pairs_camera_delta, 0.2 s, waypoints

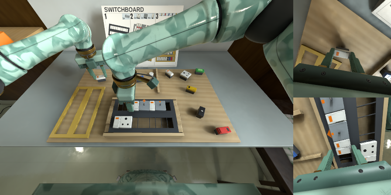R -62 20 399, 1 58 81, 1 81 -58, 54. L -244 -114 511, 0 57 82, 96 -24 17, 44. Base. Head 0 54. Camera 1198, 0 -58 -81

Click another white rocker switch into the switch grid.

R: position x=+19 y=-25 z=+0 rotation rx=-0.1 ry=-1.9 rz=-2.7 | L: position x=+19 y=+12 z=-24 rotation rx=-0.5 ry=+5.8 rz=+8.1 grip=-9 | base forward=+0 left=+0 turn_left=+0.0
